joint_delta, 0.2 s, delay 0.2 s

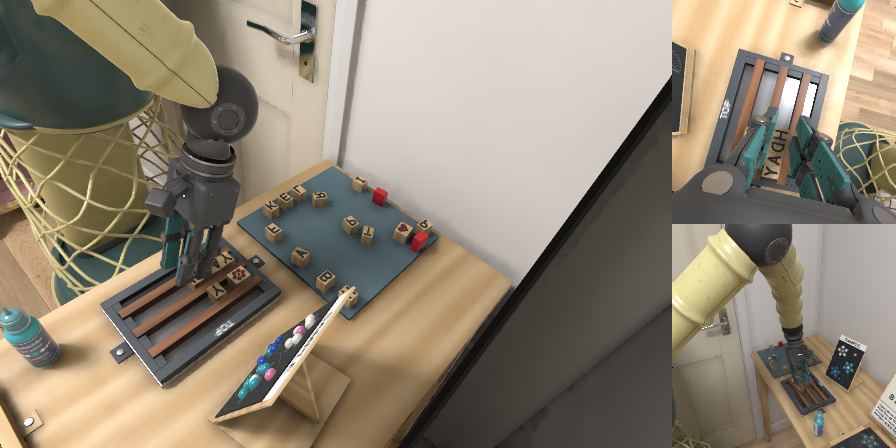R joints 136 17 27 115 -63 -58 -22, 654 -192 71, -4 -34 -94, -99 12 0, 26. Torso joints 554. Camera 1003 -379 536, -37 60 -71, 79 61 10

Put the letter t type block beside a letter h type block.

R447428551365641430624507 T501
